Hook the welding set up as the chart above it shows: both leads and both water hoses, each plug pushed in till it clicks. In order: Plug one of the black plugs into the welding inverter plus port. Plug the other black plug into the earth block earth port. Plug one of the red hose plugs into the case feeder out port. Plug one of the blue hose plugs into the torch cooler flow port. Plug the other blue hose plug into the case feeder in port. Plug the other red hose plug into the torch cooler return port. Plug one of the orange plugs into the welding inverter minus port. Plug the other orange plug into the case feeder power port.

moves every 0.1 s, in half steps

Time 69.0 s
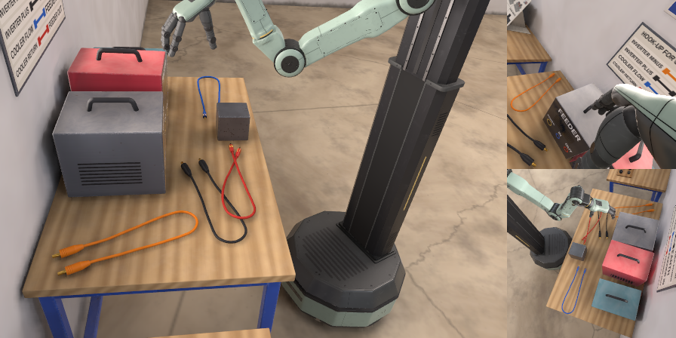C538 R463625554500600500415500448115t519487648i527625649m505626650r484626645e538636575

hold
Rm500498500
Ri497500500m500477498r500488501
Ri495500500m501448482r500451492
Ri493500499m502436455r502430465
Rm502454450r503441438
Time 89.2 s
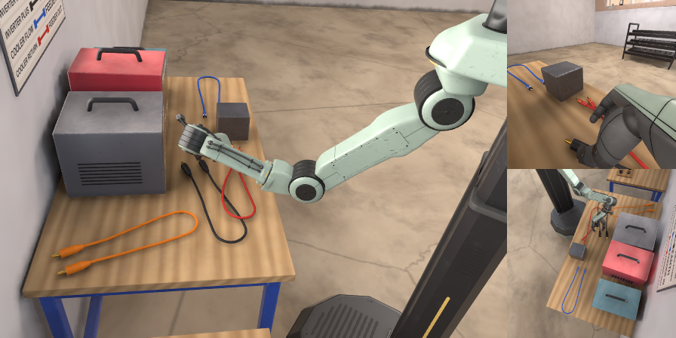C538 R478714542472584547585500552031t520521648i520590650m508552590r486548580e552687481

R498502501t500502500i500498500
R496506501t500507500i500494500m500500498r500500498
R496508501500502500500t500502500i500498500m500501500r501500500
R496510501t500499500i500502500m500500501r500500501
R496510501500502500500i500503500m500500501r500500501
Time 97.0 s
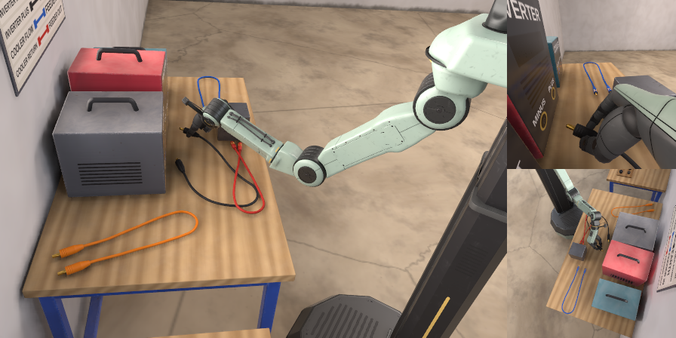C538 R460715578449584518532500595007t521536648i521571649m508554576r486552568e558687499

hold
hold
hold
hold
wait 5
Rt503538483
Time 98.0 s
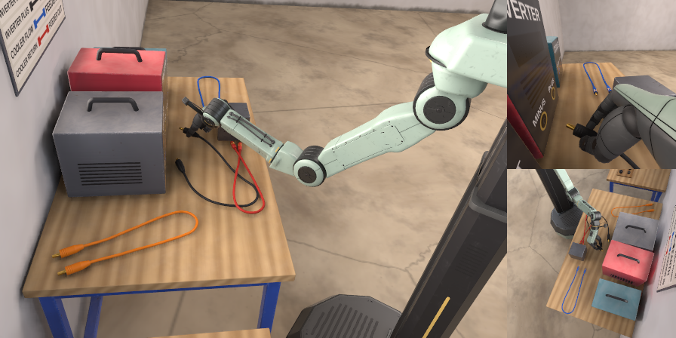C538 R460715578449584518532500595007t522536648i521570649m508554576r486552568e558687499

hold
hold
hold
hold
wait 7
R498498501
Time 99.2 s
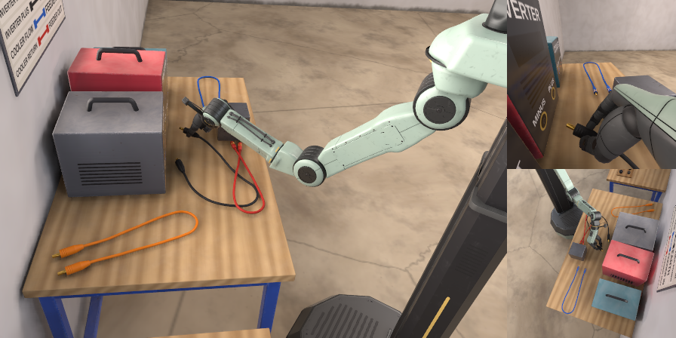C538 R460715578449584518532500595007t522537648i521571649m508554576r486552568e558687499

hold
R500498500t502538484i507464482e498512501
Re497522503
Re496524501
Re494526502
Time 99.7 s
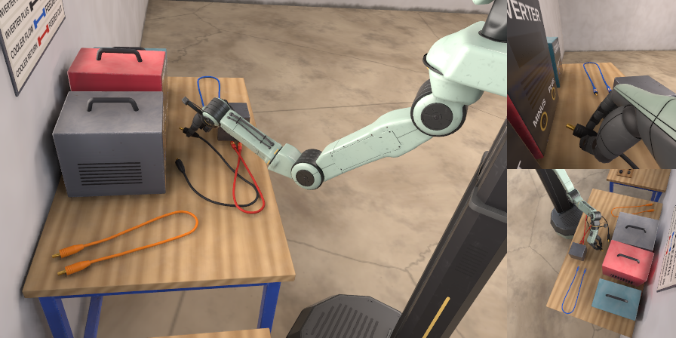C538 R460715578449584518532500595006t521537648i522571650m508554576r486552568e557690500

Re493528504
Re493528504
Re493528504
Re493526504
Re493522504
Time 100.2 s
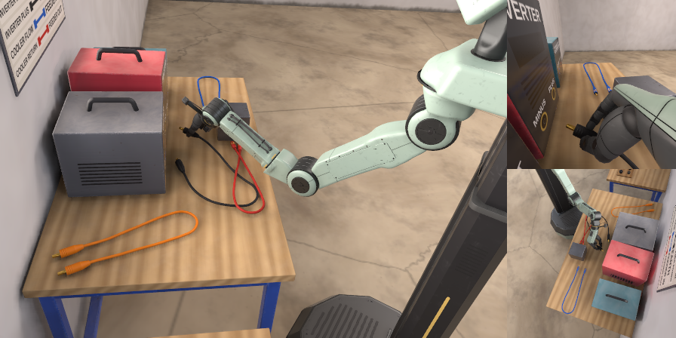C538 R460715578449584518532500595006t521537648i522570650m508554576r486552568e555698501

R500502500e495516504
hold
hold
hold
hold
hold
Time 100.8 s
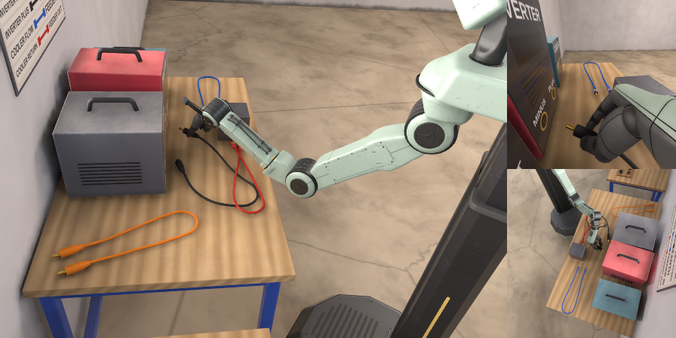C538 R460715578449584518532500595006t521537648i522570650m508554576r486552568e555700501

hold
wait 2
R500498503500498500500
R496498517502494499500
R492498533500490497500
R488498553499484496500
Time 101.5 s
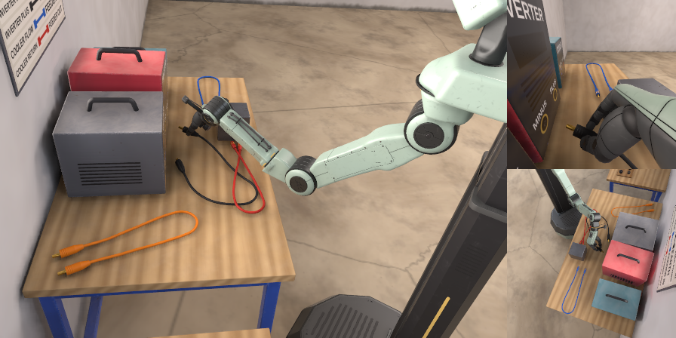C538 R459715581449585516528499596006t521537648i522570649m508554576r486552568e554699503

R484498567499478496500
R482496571499476496500
R482496571500476494500
R481498569500476494500
R478500569500476494500
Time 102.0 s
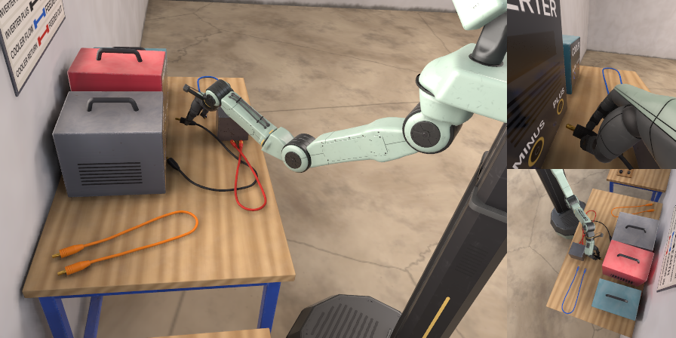C538 R454715600452588503507500600005t521537648i522570649m508554576r486552568e551686518

R478500561500476494500
R481500551500478497500
R486500539502482499500
R491498526502486499500
R495498512
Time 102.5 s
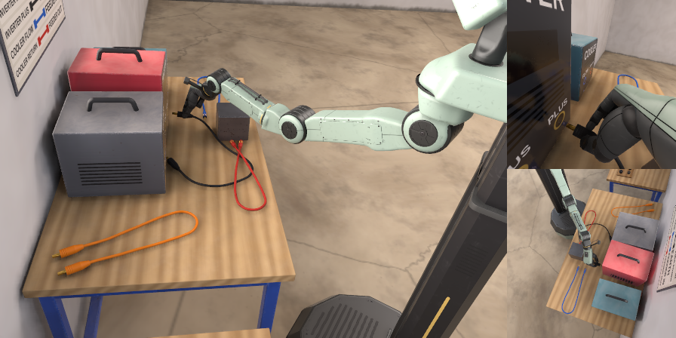C538 R450715612456590495488500599005t521537648i522569649m508554576r486552568e547669529

hold
hold
hold
R497500500504500499500
R497498500508500501500
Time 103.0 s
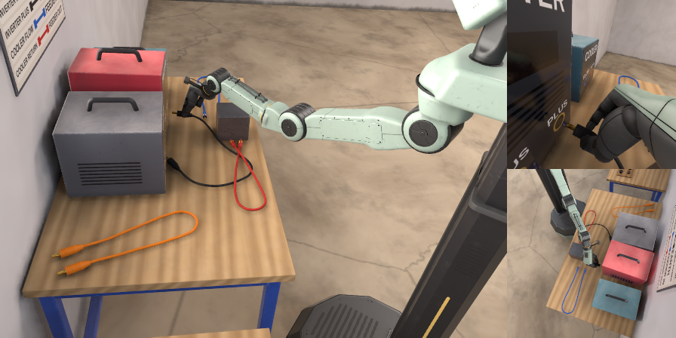C538 R449715613456590496488499599005t521537648i522569649m508554576r486552568e547669529

R495498497513500502500
R495500497514500501500
R493500495516500500500
R493498495517500501500
R492500497517500501500
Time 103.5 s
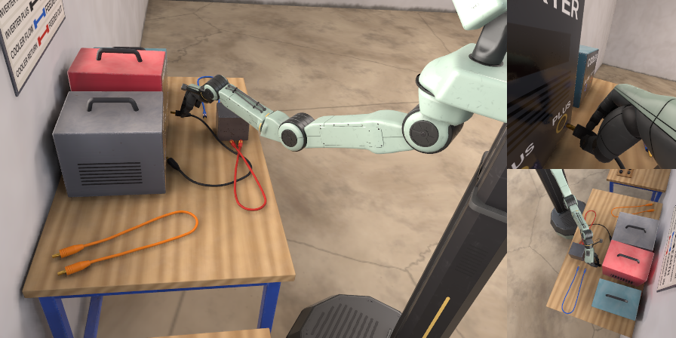C538 R448715612455589508489485598005t521537648i522569649m508554576r486552568e548676525

R490500498514500501500
R490500498
R489500499
R489498502
R490500501
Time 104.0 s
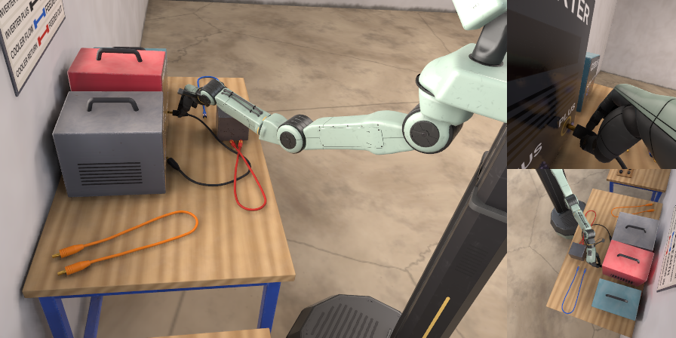C538 R445715612455588514489479597005t521537648i522569649m508554576r486552568e546675523

R492500499
R490498498
R500500500
hold
hold
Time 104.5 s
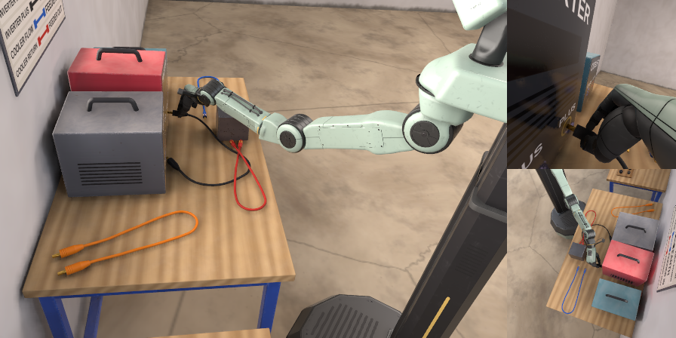C538 R445715612455588514489479597005t520537648i522569649m508554576r486552568e546675523

hold
hold
hold
Rt503538483i506467483
hold
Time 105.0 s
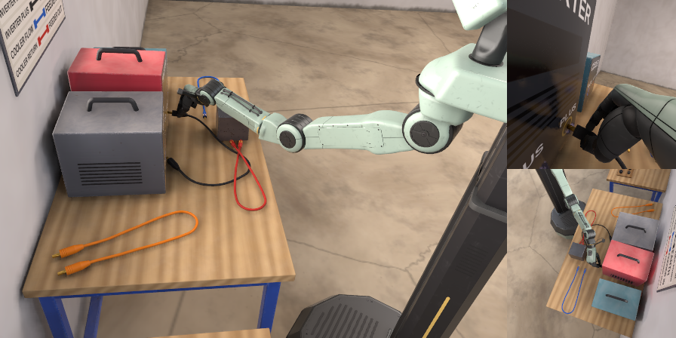C538 R445715612455588514489479597004t520538648i522568649m508554576r486552568e546675523

hold
Rt503532486i505472486
Rt503522491i503480490r500499500
R500502500t504522491i504479490m500499501r500499501
Rt500493504i497511504m500498513r500496512
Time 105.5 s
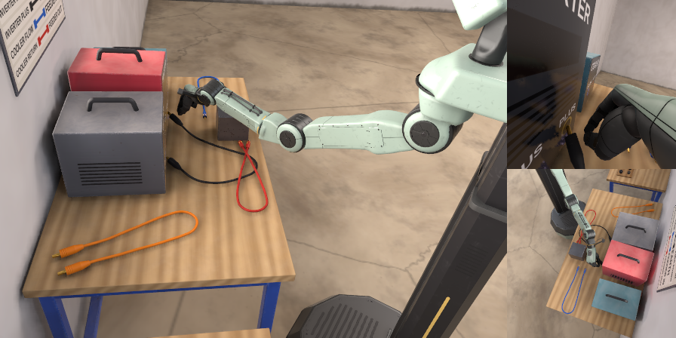C538 R445715613455588514489479597000t519547645i524559647m508554576r486551568e546675524

Rt500497504i498508504r500497512
Rt501500502i499505503
Rt501505501i500499501
Rt500506500i500495500
R497500500t500504500
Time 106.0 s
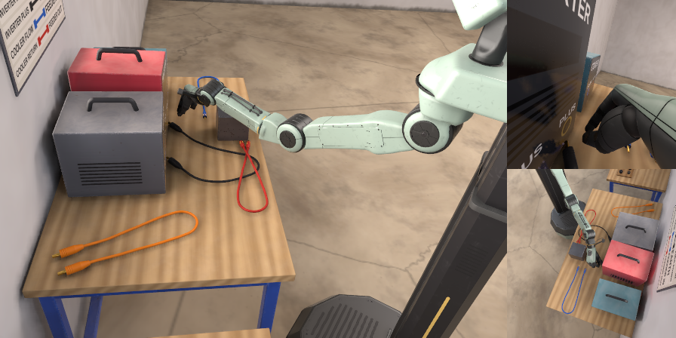C538 R445715612455588514489479597000t520548649i522565651m508552589r486548580e546675524

R494500500t502517494i504481493m500500498r500500498
R493498498t504528488i506471487m500500496r500500496
R494498500t505538481i507462480
R494500500t505540479i506460477m500500496r500500496
R494502500t507538480i508461478m500500496r500500497
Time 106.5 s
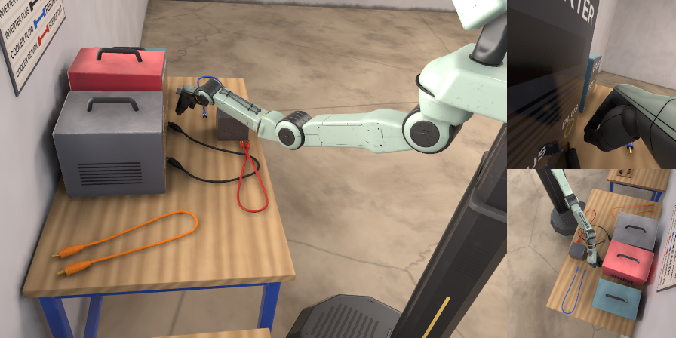C538 R443715612455588514489479597000t517550648i523561650m508552585r486548575e545672524

R494500500t505522491i504478490m500500496r500500497
R493498498t505523491i504477490m500500496r500501497
R493498498t505528488i505472487m500501497
R494500500t506535483i507466482r500501498
R494500500t504517494i503483494r500501499
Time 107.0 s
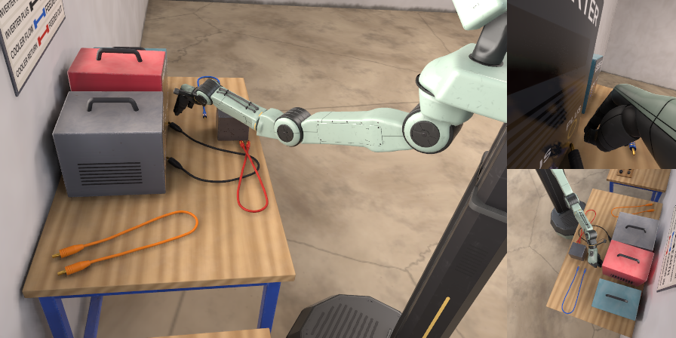C538 R441715612455588514489479597000t517550648i523561650m508553579r486550571e543669524

R493500498t504516494i502485494m500500501r500501500
R493500498t504513496i502488496m500500502r500500501
R494500500t502501500i500501500m500499505r500499504
R494498500m500499506r500499505
R494500500m500499506r500499506
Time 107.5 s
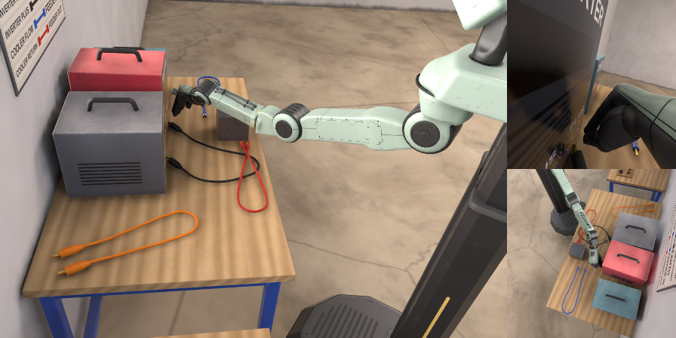C538 R440715612455588514489479597000t517547649i523561650m508552584r487549574e542666525

R494500500t502504499m500500505
R494498500r500499503
R494500500
R494500500
R494500500m500500501r500500501
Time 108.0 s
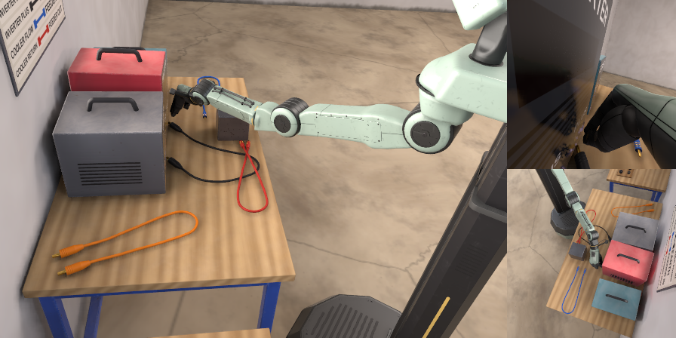C538 R438715612455588514489479597000t518546649i523561650m508552589r487548579e540662525

R493498498
R493500498
R494498500
hold
R499500498
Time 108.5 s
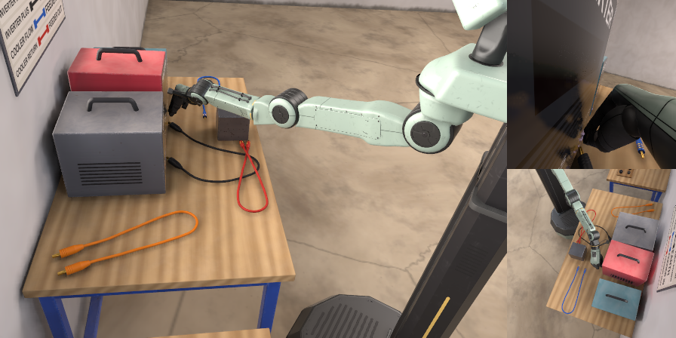C538 R436715612455588514489479597000t518546649i523561650m508552589r487548580e538655526

hold
hold
hold
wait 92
Re495478504
hold
